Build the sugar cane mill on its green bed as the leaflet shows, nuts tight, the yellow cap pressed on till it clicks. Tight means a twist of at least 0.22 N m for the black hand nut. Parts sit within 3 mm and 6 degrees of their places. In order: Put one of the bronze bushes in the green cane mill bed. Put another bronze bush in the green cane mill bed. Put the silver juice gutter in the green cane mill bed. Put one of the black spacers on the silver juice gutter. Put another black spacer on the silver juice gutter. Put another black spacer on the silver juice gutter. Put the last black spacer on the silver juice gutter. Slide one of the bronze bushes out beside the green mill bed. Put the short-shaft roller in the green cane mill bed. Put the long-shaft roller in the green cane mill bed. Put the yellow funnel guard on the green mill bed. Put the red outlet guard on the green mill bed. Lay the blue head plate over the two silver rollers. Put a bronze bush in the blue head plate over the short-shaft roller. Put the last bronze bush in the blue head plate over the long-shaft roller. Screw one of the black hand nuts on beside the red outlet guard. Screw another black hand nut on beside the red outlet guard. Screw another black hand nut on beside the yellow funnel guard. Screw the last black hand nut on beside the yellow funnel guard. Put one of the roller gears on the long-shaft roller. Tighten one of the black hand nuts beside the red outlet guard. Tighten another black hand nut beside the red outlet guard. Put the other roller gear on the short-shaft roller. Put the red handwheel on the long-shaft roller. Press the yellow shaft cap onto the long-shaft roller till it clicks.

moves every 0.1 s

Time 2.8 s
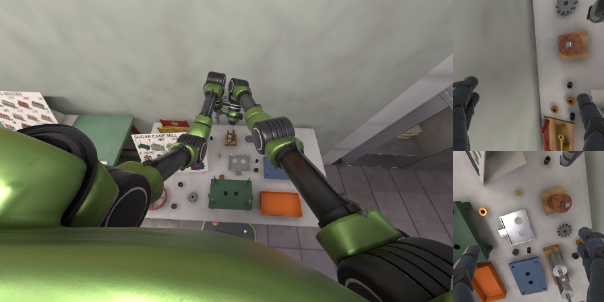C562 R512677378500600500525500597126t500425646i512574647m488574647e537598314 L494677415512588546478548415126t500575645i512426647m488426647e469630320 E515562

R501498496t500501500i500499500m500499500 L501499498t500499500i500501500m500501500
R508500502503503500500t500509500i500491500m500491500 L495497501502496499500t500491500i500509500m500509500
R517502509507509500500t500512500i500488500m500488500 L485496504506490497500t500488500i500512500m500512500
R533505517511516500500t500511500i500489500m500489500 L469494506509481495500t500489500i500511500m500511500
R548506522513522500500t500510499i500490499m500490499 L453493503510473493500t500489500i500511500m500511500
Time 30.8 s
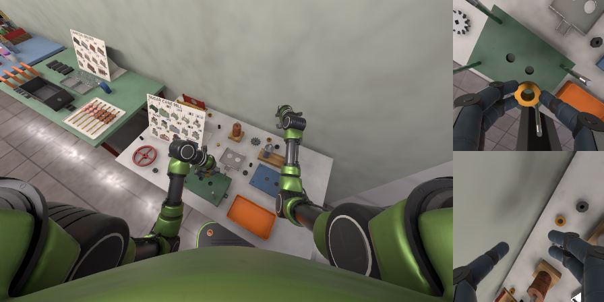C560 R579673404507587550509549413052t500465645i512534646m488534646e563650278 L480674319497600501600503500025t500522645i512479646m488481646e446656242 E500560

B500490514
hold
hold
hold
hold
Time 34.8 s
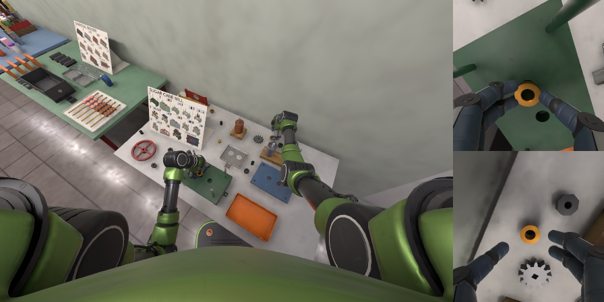C560 R581709404500600500506500400052t500465645i512534646m488534646e568636302 L467693327498600500587501549025t500522645i512479646m488481646e447655234 E500560

R500524497 L500507498
R500519498 L500507499
R500513498 L500508499
R500507499
hold
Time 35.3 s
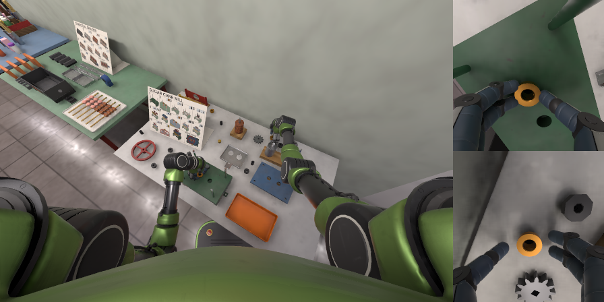C560 R581717403500600500506500400052t500465645i512534646m488534646e568634304 L467697327499600500587500549025t500522645i512479646m488481646e447655233 E500560

hold
hold
Rt500504500i500496500m500496500 Lt500492498i500508498m500507498
Rt500505500i500495500m500495500 L500498499t500497499i500503499m500502499
Rt500505500 Lt500501500i500499500m500499500
Rt500505500i500495500m500495500 Lt500502500i500498500m500498500
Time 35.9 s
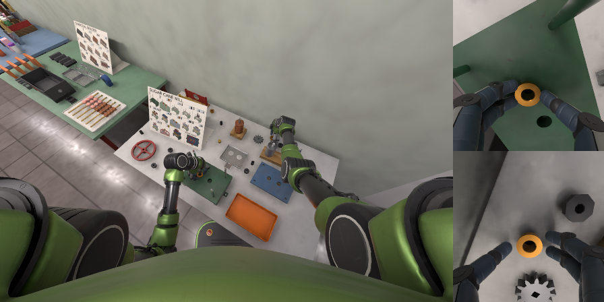C560 R582718403500600500506500400043t500470646i512530647m488530647e569634305 L467697327499600500587500549028t500523645i512478646m488480646e447655233 E500560

Rt500505500i500495500m500495500 Lt500503500i500497500m500497500
Rt500505500i500495500m500495500 L499497499t500504500i500496500m500496500
Rt500505500i500495500m500495500 L499492499t500506500i500494500m500492500
Rt500505500i500495500m500495500 L500486499t500505500
Rt500505500i500495500m500495500 L500483499i500496500
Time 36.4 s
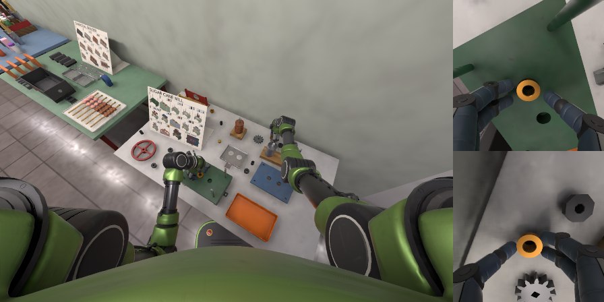C560 R582718403500600500506500400029t500477646i512523647m488523646e569634305 L467694327499600500587500549041t500530645i512472647m488472646e447655233 E500560

Rt500505500i500495500m500495500 L500484499t500502500
Rt500500499i500501500m500495500 L500489499m500499500
Rt500504498i500497499m500498499
Rt500509497i500494498m500495498
R500497499t500513496i500491497m500493497
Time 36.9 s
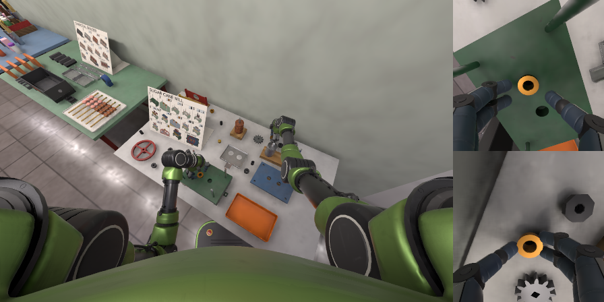C560 R582718403500600500506500400026t500478645i512522647m488521647e569634305 L467691327499600500587500549043t500531645i512470647m488471646e447655234 E500560

R500487499t500509497i500493498m500494498
R500476499i500492498m500493498 L499499499
R500470499
R499470499m500492498
R499479499t500510497i500491497m500491497
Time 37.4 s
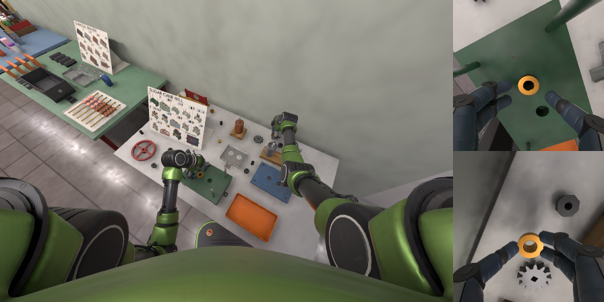C560 R582709403500600500505500400025t500479645i512522646m488521646e568636302 L467691327499600500587500549043t500531645i512470647m488471646e447655234 E500560

R499488499t500511497i500490497m500490497
Ri500489497
hold
R500498499t500512496i500490497
hold
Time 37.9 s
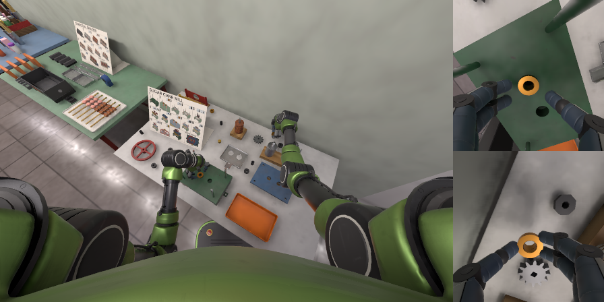C560 R581707403500600500506500400024t500479645i512521646m488521646e568637301 L467691327499600500587500549043t500531645i512470647m488471646e447655234 E500560

R497493496500498500500 L499492499t500498500i500502500m500501500
R491483491500495500500 L498479499t500494499i500505499m500504499
R482469485500490500500 L496461500500498500500t500498500i500502500m500502500
R475457479500486500500 L493446499t500494499i500505499m500506499
R469449474500482500500 L488436499500496500500t500502501i500499501m500499501
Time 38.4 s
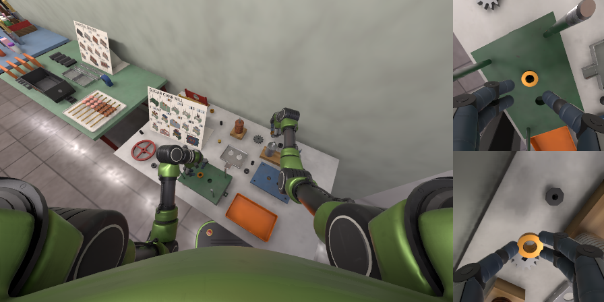C560 R577699400500600500514500401024t500479645i512521646m488521646e566640296 L466681327500600500586500550037t500527645i512473646m488473646e447656237 E500560

R464448470500480500500 L483433499500494500500
R461450467500478500500 L471442499500490500500
R457455464499476500500 L455461499500485500500i500499500
R453462462499474500500 L443483499500481500500
R450470459499472500500 L438503499499479500500
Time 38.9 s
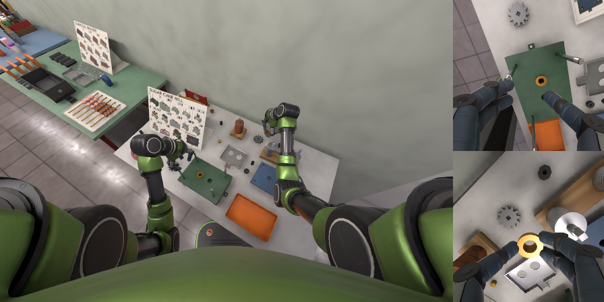C560 R560679385501600501547500412024t500479645i512521646m488521646e562646287 L451661327500600501576499565040t500529646i512473647m488472647e448656246 E500560

R448477456499470500500 L444522499500481500500
R447482455499469500500 L455542500500485501500
R447483455500469500500 L465557500500488501500
R446484455501469500500 L471564500500490501500
R446484455502469500500 L476561499500492501500
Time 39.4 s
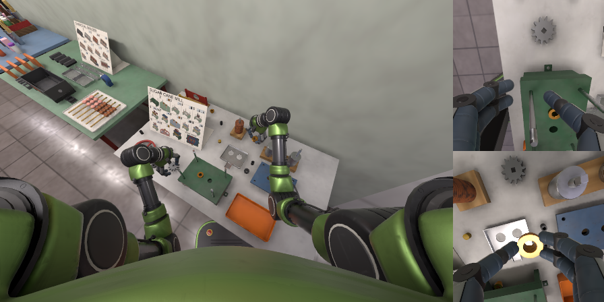C560 R539672368501600502579500439024t500479645i512521646m488521646e557650278 L434679327501600500562500579040t500529646i512472647m488472647e450656239 E500560

R446484455503469501500 L483552498500494501500
R446484455504469501500 L490537498
R446484454505469501500 L495521498
R447484454506470501500
R447484454506470502500
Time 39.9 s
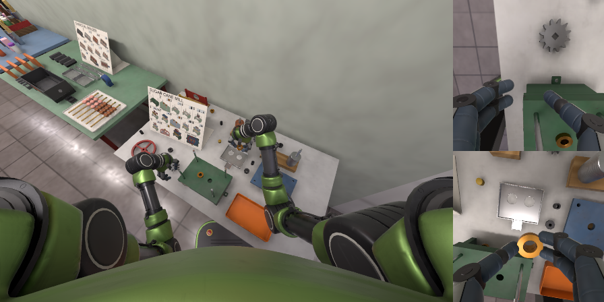C560 R519666352499600509596503473024t500479645i512521646m488521646e553653269 L430690327500600500558500581040t500529646i512472647m488472647e452655235 E500560

R447484454506469502500
R447484454506469502500
R446485454505469502500
R446489455504469501500
R447499456503470500500
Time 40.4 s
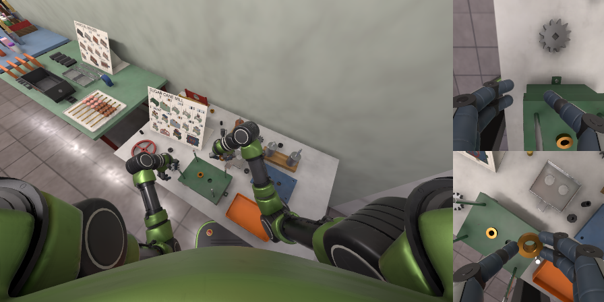C560 R498660334493599515599505516024t500479645i512521646m488521646e550654263 L430691327500600500558500581040t500529646i512472647m488472647e452655235 E500560

R450514459502472499500
R459532465499476498500
R470548475495483496500
R481560484492489493500
R487566490491493491500
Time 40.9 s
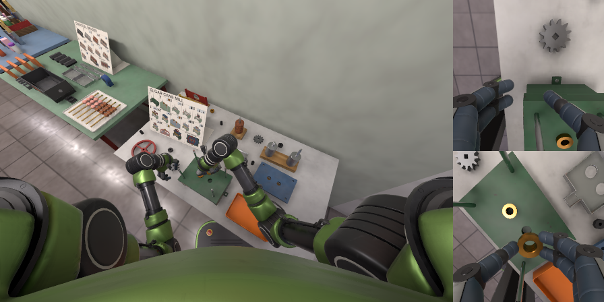C560 R482676321494599509589501546024t500479645i512521646m488521646e548654260 L430691327500600500558500581040t500529646i512472647m488472647e452655235 E500560

R492561493492495492500
R495550495494497494500
R498534497
R499519498
hold
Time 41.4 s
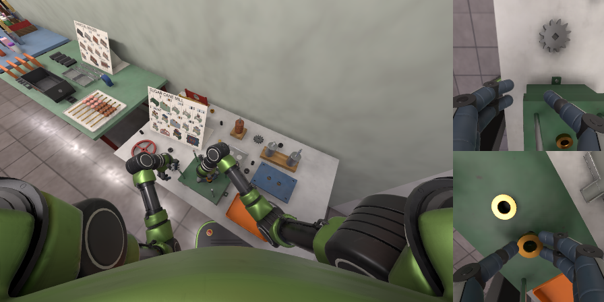C560 R480693319501600502587498549024t500479645i512521646m488521646e547654260 L430691327500600500558500581040t500529646i512472647m488472647e452655235 E500560

hold
hold
R501499499
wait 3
R502499499
hold
hold
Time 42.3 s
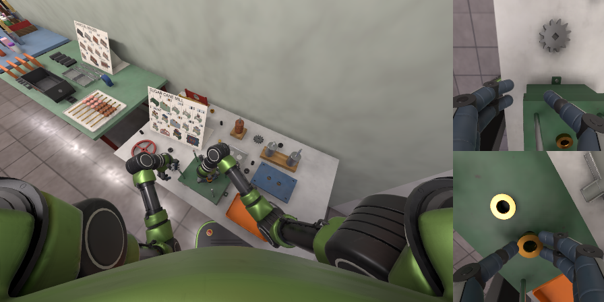C560 R480693319501600502587498549024t500479645i512521646m488521646e547654260 L430691327500600500558500581040t500529646i512472647m488472647e452655235 E500560

Rt500511497i500490497
hold
hold
R501503498499500501500
R501506498497500501500
R501508498
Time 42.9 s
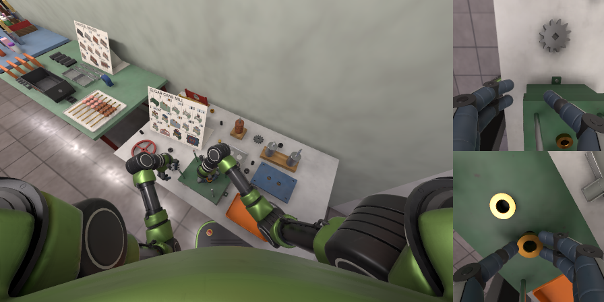C560 R480694319500600501587499549024t500479645i512521646m488521646e547654260 L430691327500600500558500581040t500529646i512472647m488472647e452655235 E500560

R501507499
R500506499
R500506499
hold
R501503499
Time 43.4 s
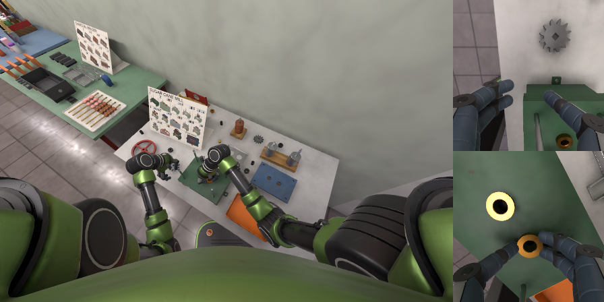C560 R480697319500600500587500549024t500479645i512521646m488521646e547654260 L430691327500600500558500581040t500529646i512472647m488472647e452655235 E500560

hold
hold
hold
R501498499t500508498i500492498m500493498
Rt500503499i500497499m500497499
Rt500499500i500501500m500501500
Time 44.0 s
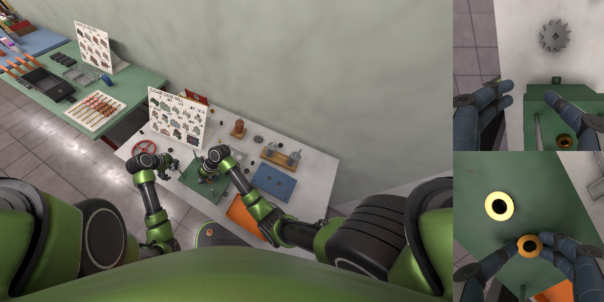C560 R480697319500600500587500549025t500478645i512522646m488521646e548654260 L430691327500600500558500581040t500529646i512472647m488472647e452655235 E500560

R500498499t500498500i500502500m500502500
Rt500497500i500503500m500504500
R500496499t500496500i500504500m500504500
R501485499t500488500i500512500m500512500
R501470499t500481500i500519500m500519500
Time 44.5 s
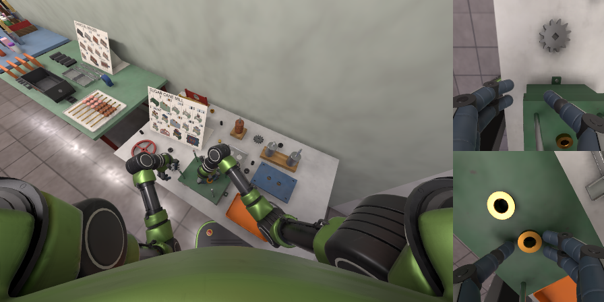C560 R480694319500600500587500549042t500470646i512530647m488529647e547654260 L430691327500600500558500581040t500529646i512472647m488472647e452655235 E500560

R501453500t500475500i500525500m500525500
R500442500t500473500i500528500m500528500
R500436500t500473500i500525500m500526500
R501435499501499501500t500477500i500525499m500524500
R501440500506498506500m500517499
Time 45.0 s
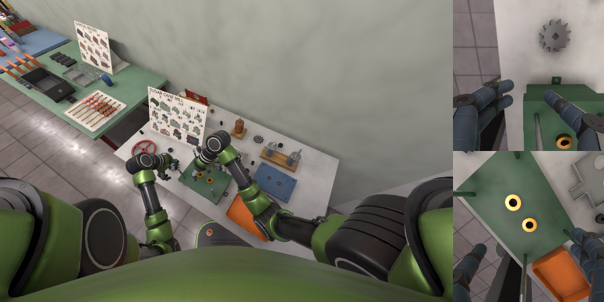C560 R480673319500600500587500549114t500434646i512565647m488565647e544653265 L430691327500600500558500581040t500529646i512472647m488472647e452655235 E500560

R502449500513497512500t500491499
R503466501520495518500
R503482501524495521500
R503494501527494523500
R503499503528493523500
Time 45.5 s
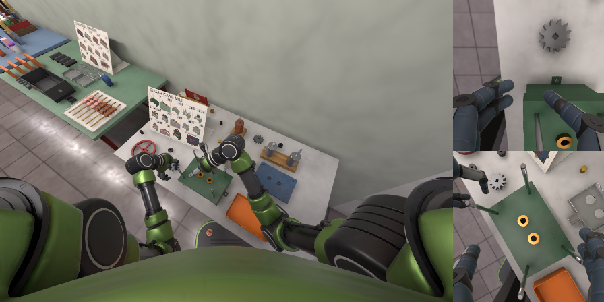C560 R480660321473592528582507556126t500425645i512574646m488574646e550655257 L430691327500600500558500581040t500529646i512472647m488472647e452655235 E500560

R503501507528489520500
R502502513528485513500
R501503519527481503500
R500504524526478494500
R501505526525476488500
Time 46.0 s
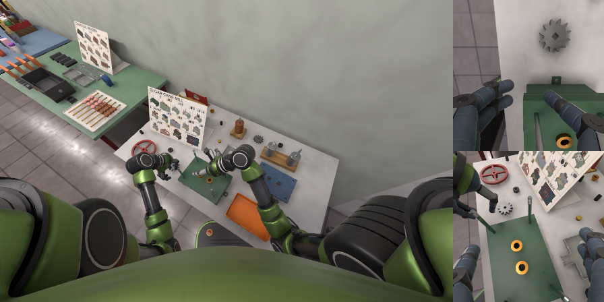C560 R480661328454574550566491575126t500425645i512574646m488574646e558656247 L430691327500600500558500581040t500529646i512472647m488472647e452655236 E500560

R502504527525476485500
R504504526525477484500
R505504525525478483500
R506504523526478483500
R507504523526479482500
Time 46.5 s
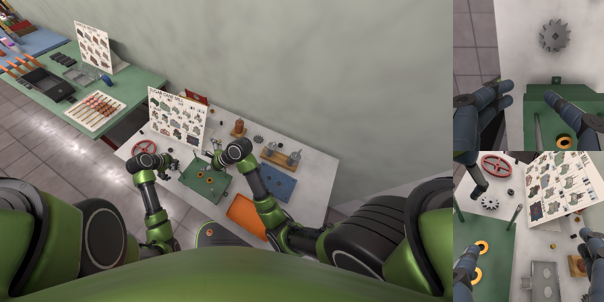C560 R481662338452566558537455581126t500425645i512574646m488574646e554656253 L430691327500600500558500581040t500529646i512472647m488472647e452655235 E500560

R508504522525480480500
R509504522524480479500
R510504521523481477500
R511503521522481476500
R513503519520482474500
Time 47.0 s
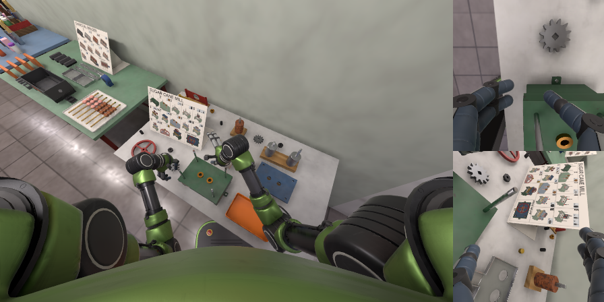C560 R485664348452558566497424565126t500425645i512574646m488574646e552655256 L430691327500600500558500581040t500529646i512472647m488472647e452655235 E500560

R514504518519482473500
R515503518518482472500
R515503517517481471500
R516503516515481471500
R517503514513481470500
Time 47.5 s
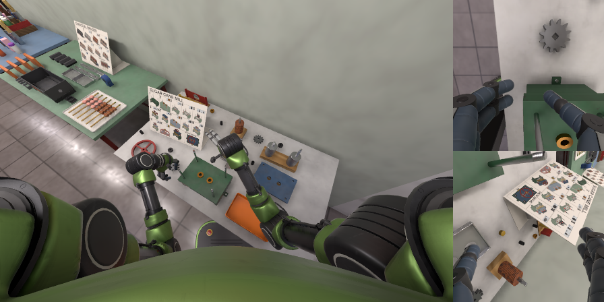C560 R491666356457560568448422535126t500425645i512574646m488574646e550655259 L430691327500600500558500581040t500529646i512472647m488472647e452655235 E500560

R518503513512481470500
R519503513511481470500
R519503512509480470500
R520504511508480469500
R520508509506479469500
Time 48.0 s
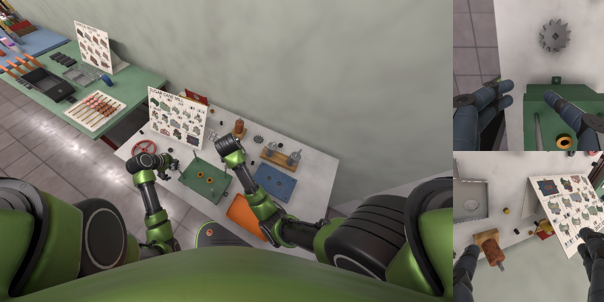C560 R499668361465567566414449506126t500425645i512574646m488574646e549654260 L430691327500600500558500581040t500529646i512472647m488472647e452655235 E500560

R521513507504478470500
R521521506502477471500
R522530505500476471500
R522536504499476472500
R523539503498475472500
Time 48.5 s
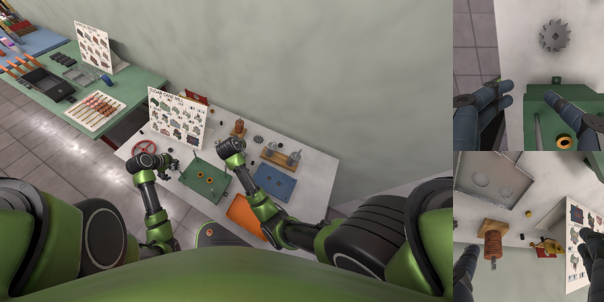C560 R507679364474578556404487474126t500425645i512574646m488574646e550655258 L430691327500600500558500581040t500529646i512472647m488472647e452655235 E500560

R523540501498474473500
R523540500497472475500
R523539499494472477500
R522537499490473479500
R520533499484474481500
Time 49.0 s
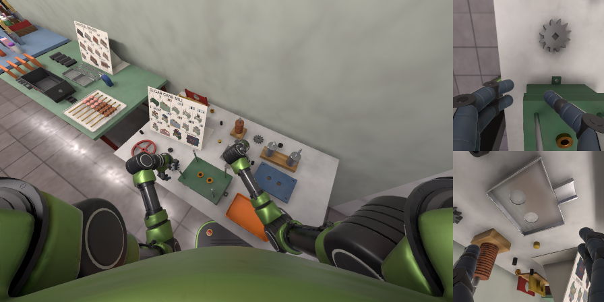C560 R517695364484590541422513439126t500425645i512574646m488574646e553655255 L430691327500600500558500581040t500529646i512472647m488472647e452655235 E500560

R518529499479476483500
R516526499476478485500
R514524498475479486500
R512520498478482488500
R510515498483486490500
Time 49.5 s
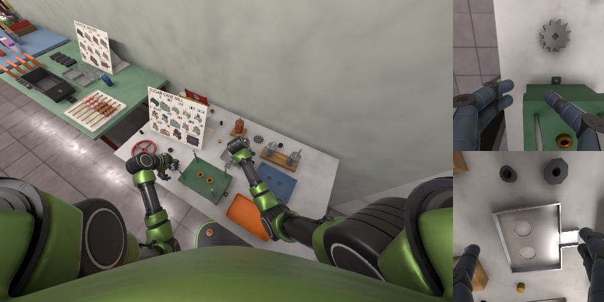C560 R523706363496600507445503416126t500425645i512574646m488574646e550654264 L430691327500600500558500581040t500529646i512472647m488472647e452655235 E500560

R506508499490492494500
R503503499495496497500
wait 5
R500500499
hold
hold
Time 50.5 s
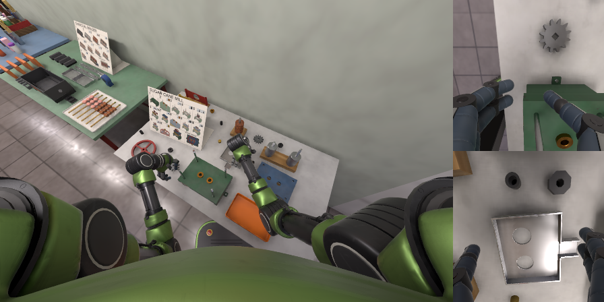C560 R524707363500600500450500413126t500425645i512574646m488574646e549653268 L430691327500600500558500581040t500529646i512472647m488472647e452655235 E500560

R500511499
R501521499
R501528499500501500500
R501527499
R501522499
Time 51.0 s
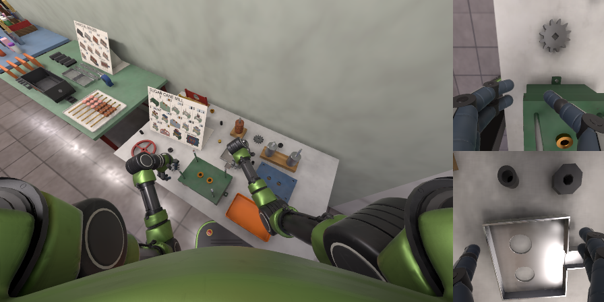C560 R524716363500600499449500414126t500425645i512574646m488574646e549653268 L430691327500600500558500581040t500529646i512472647m488472647e452655235 E500560

R501516499
R501509499
hold
R500501499
hold
hold
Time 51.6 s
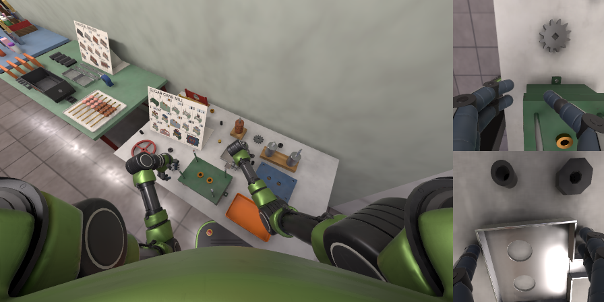C560 R524719363500600500449500414126t500425645i512574646m488574646e549653268 L430691327500600500558500581040t500529646i512472647m488472647e452655235 E500560

Rt500505500i500494500m500494500
hold
Rt500505500i500495500m500495500
Rt500505500i500495500m500495500
Rt500505500i500495500m500495500
Rt500499500i500495500m500495500
Rt500501500i500499500m500499500
Rt500516504i500489503m500489503
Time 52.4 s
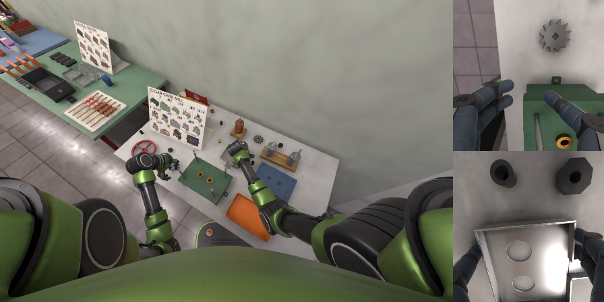C560 R524719362500600500449500414117t500431645i512565646m488565646e549653268 L430691327500600500558500581040t500529646i512472647m488472647e452655235 E500560

Rt500534503i500478503m500478503
Rt500544501i500468503m500468503
Rm500467502
Rt500540500i500465502m500465502
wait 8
R501498499503500502500
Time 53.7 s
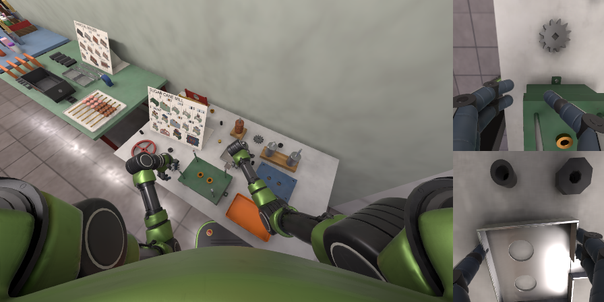C560 R524719362500600499449499414111t500437646i512565647m488565647e549652269 L430691327500600500558500581040t500529646i512472647m488472647e452655235 E500560

R501496499505500504500
R501492499506500505500
R501487498505500504500
R501482499504500503500
R500481499
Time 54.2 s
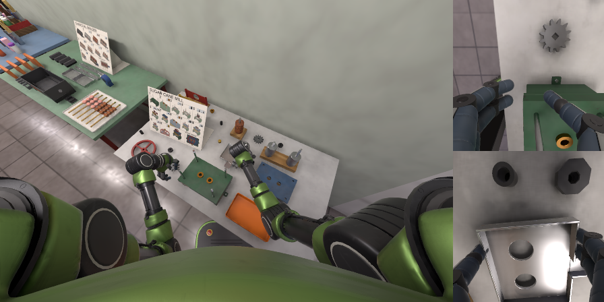C560 R524717362495600505449502414111t500437646i512565647m488565647e551654264 L430691327500600500558500581040t500529646i512472647m488472647e452655235 E500560

R500485499
hold
hold
hold
hold
R501488499 L501494499
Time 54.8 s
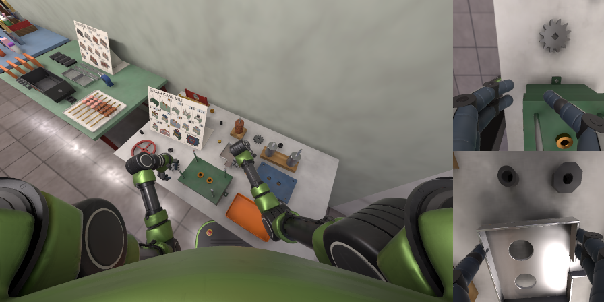C560 R524713362494600506449502414111t500437646i512565647m488565647e551654264 L430691327500600500558500581040t500529646i512472647m488472647e452655235 E500560

R501477499 L501491499
R501464500 L501494499
R500456499 L500500499
R500451500 L500504499
R500451499
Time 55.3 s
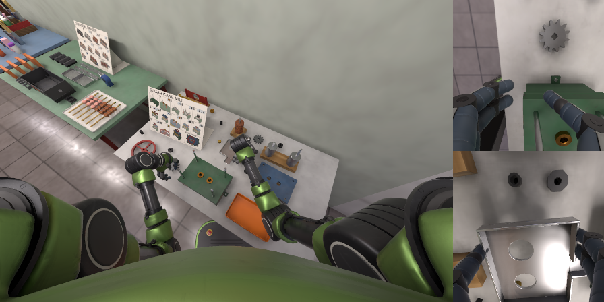C560 R524700362494600506449503414111t500437646i512565647m488565647e551654264 L430690327500600500558500581040t500529646i512472647m488472647e452655235 E500560

R500457499
R500466499
R500479499
hold
hold
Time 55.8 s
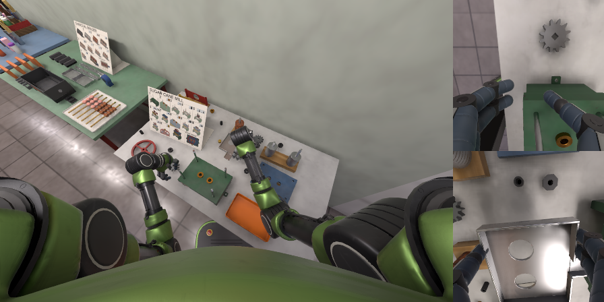C560 R524688362494600506449502414111t500437646i512565647m488565647e550653266 L430690327500600500558500581040t500529646i512472647m488472647e452655235 E500560

hold
hold
R501496499 L500497499
R501489499e500491501 L500490499e500491500
R501480499e500482501 L500481499e500482500
R500473499e500474501 L501474499e500474500
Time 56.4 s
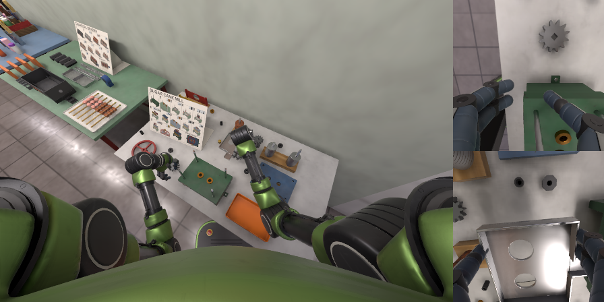C560 R524687362494600506449502414111t500437646i512565647m488565647e550653266 L430689327500600500558500581040t500529646i512472647m488472647e452655235 E500560

R500472499e500472500 L501473499e500472500
R500478499e500477500 L501478499e500477500
hold
hold
hold
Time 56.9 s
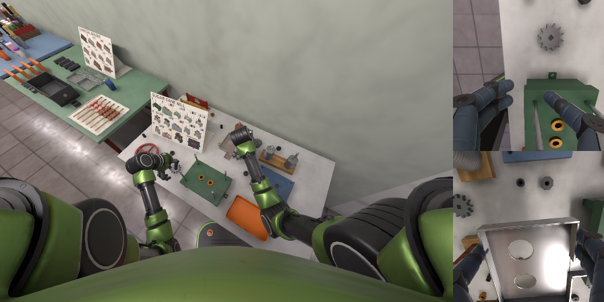C560 R524688363494600506449502414111t500437646i512565647m488565647e550653266 L430690327500600500558500581040t500529646i512472647m488472647e452655235 E500560

hold
B500501499
B500503494
B501508486
R500498499 B501514476
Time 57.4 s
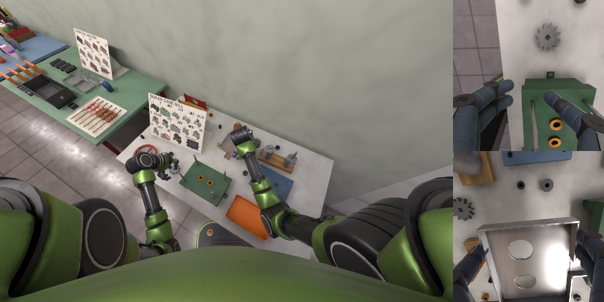C560 R524688363494600506449502414111t500437646i512565647m488565647e549653267 L430690327500600500558500581040t500529646i512472647m488472647e452655235 E500560

B501520466
B502524457
B503528449
B504533442
B504537435
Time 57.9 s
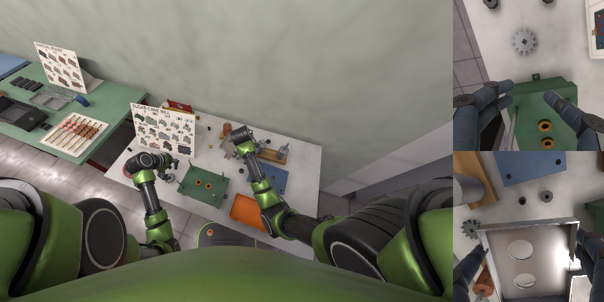C560 R524688363494600506449502414111t500437646i512565647m488565647e550653267 L430690327500600500558500581040t500529646i512472647m488472647e453655234 E500560

B505540429
B505542424
B506544420
B506546417
B506547415
